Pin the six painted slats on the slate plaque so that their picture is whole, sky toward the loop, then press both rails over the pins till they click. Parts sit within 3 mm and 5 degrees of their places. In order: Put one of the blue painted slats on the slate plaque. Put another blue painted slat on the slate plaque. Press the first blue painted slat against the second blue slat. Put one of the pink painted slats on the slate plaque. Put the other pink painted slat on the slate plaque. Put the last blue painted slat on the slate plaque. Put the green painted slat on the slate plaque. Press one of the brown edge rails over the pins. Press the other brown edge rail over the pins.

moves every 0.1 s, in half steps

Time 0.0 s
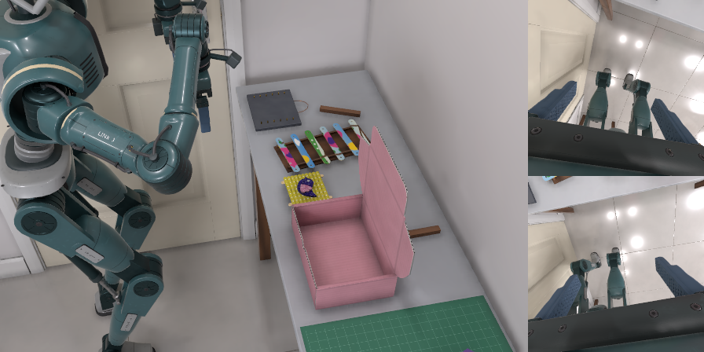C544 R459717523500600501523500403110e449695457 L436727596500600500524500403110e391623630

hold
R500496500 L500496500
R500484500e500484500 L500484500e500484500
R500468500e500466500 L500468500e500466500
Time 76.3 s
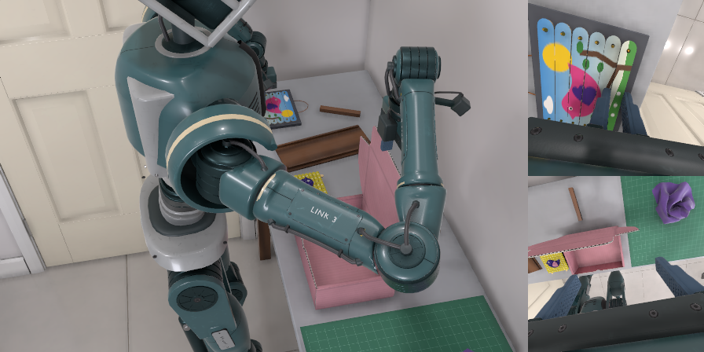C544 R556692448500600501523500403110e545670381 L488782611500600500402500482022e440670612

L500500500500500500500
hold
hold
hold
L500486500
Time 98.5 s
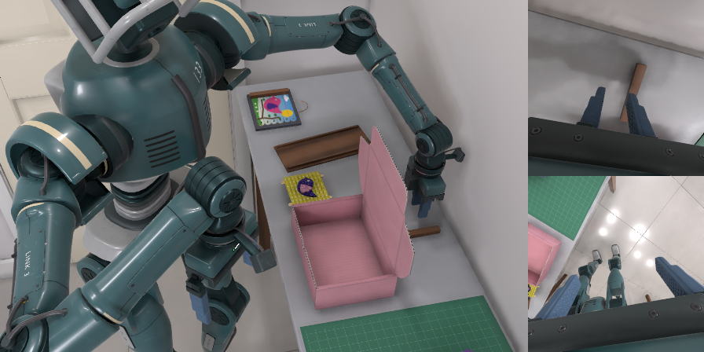C544 R482692385501600500446500416110e427670346 L585774497500600500519500402032e545682548

L501514463500498500500
L501512471
L502512478
L501506488
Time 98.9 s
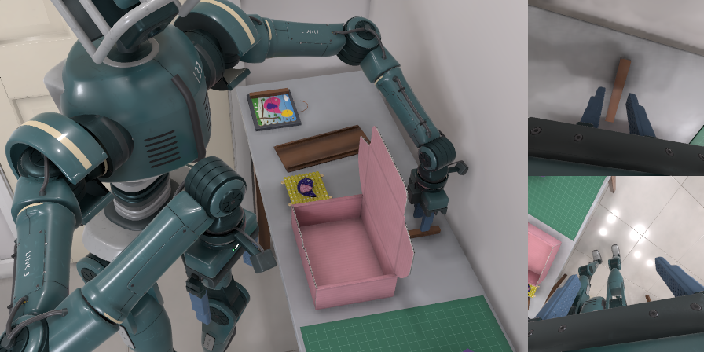C544 R482692385501600500446500416110e427670346 L586777490499600501520501402032e547684542

L499502496
hold
hold
L500508500
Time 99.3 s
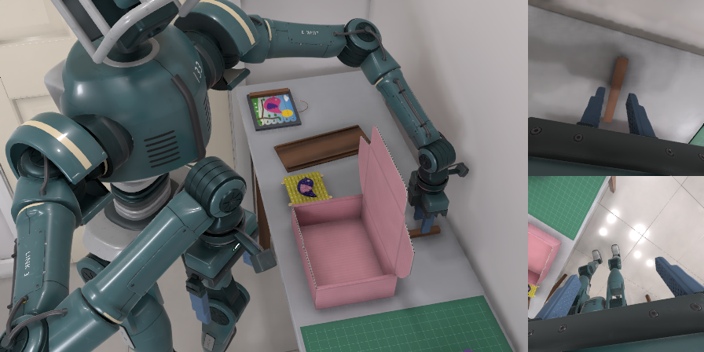C544 R482692385501600500446500416110e427670346 L586777489500600500520500402032e547684542

L499518502
L500526500
L500528500
L498526499
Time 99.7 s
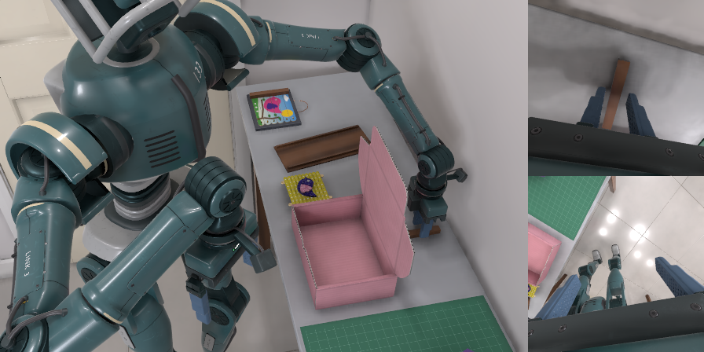C544 R482692385501600500446500416110e427670346 L585782490499600500520501402032e547687540

L500520500
L500510500
hold
hold
L500500500500500500468
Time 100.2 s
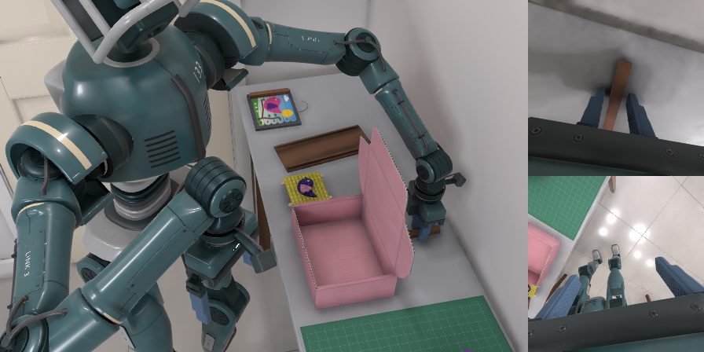C544 R482692385501600500446500416110e426670346 L585785490500600500520500402032e547689539

hold
hold
hold
hold
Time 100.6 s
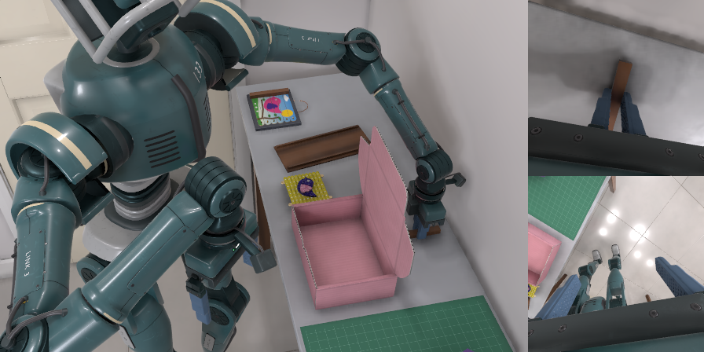C544 R482692385501600500446500416110e426670346 L585785489500600500520500402015e547689539

hold
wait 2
L501482502
L503464503
L503460505
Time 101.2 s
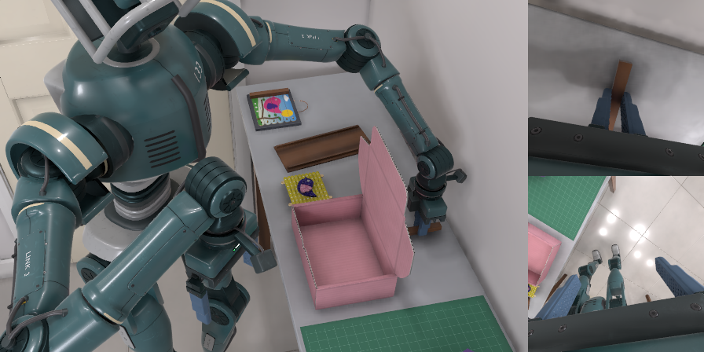C544 R482692385501600500446500416110e427670346 L586781490500600500520500402015e547687541

L501466511
L500472523e498476524
L497476534
L496478548
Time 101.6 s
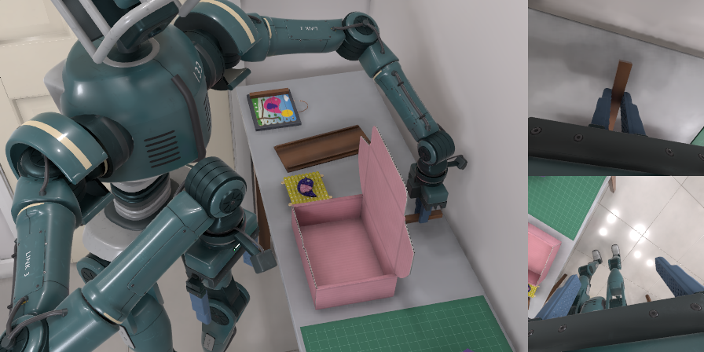C544 R482692385501600500446501416110e426670346 L586774495500600500520500402015e546682547

L494478561
L491480566
L488486567500500500500
L486488571
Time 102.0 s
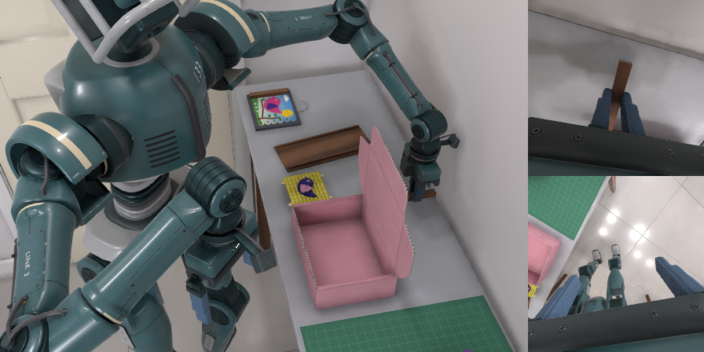C544 R482692385501600500446501416110e426670346 L584770508500600500520500402015e541678558

L483490572
L482492576
L483494580
L480496586
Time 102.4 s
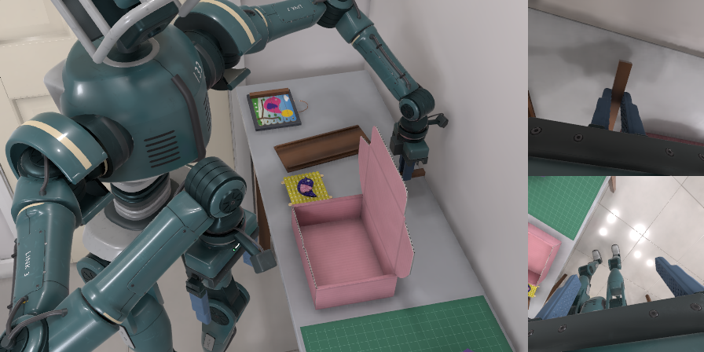C544 R482692385501600500446501416110e426670346 L580768525500600500520500402015e533675570

L473498588
L462498589
L454498589
L448500586
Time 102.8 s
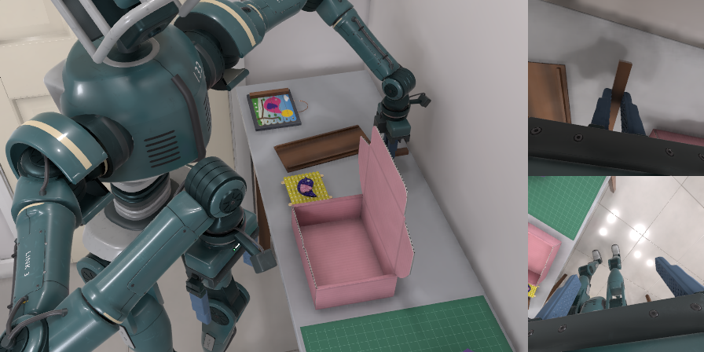C544 R482692385501600500446501416110e426670346 L572768544500600500520500402015e522670581

L445500583
L438500577
L431500575500502500500e435474537
L425502571
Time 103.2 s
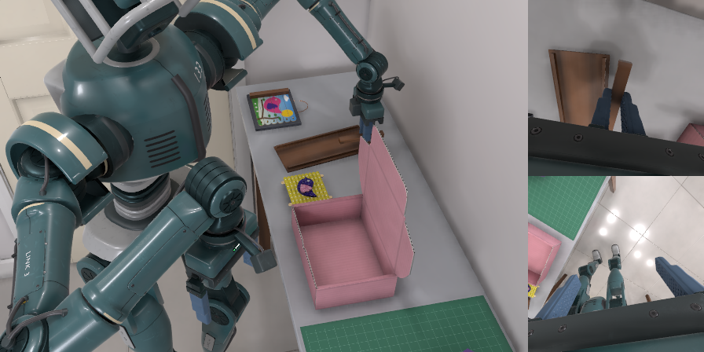C544 R482692385501600500446501416110e426670346 L558768562500600500520500402015e508663589

L425502565
L424502563501502502500
L425502559e442472516
L425502557e441474513
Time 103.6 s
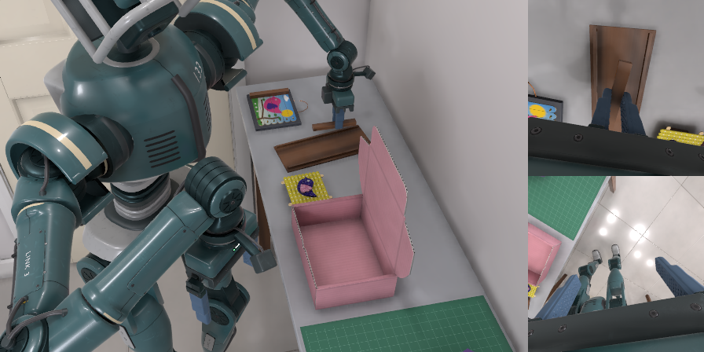C544 R482692385501600500446501416110e426670346 L541768575499600501518501402015e495657593

L428502553
L427504551
L426506547500500500500
L431506542e456484503
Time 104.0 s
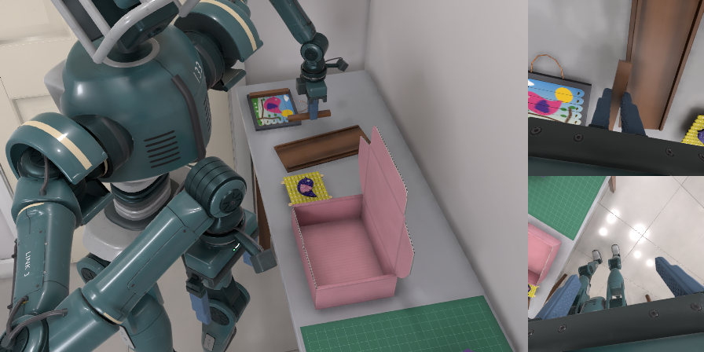C544 R482692385501600500446500416110e427670346 L525769586500600501518501402015e484651594

L436506539
L444508533
L451508530
L460508525
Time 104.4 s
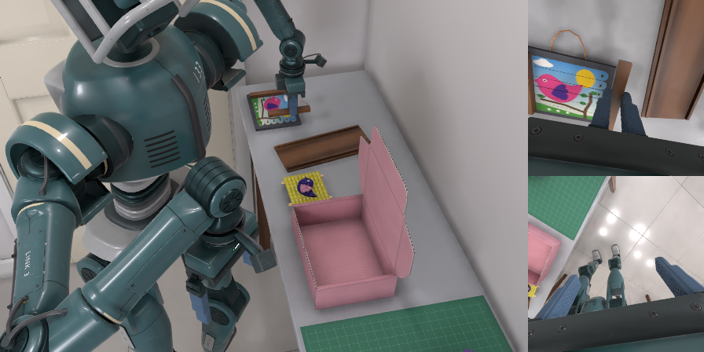C544 R482692385501600500446501416110e427670346 L512771593500600500518500402015e477649594

L466510520
L476512514
L480516511
L485524509e499520504
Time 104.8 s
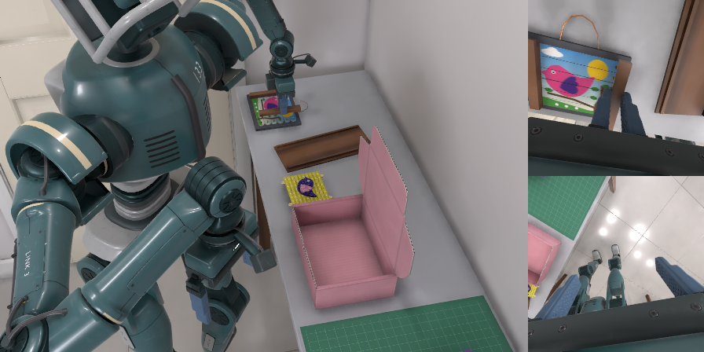C544 R482692385501600500446501416110e427670346 L506773597500600500518500402015e475650595

L490532508
L495522505
hold
L500500500
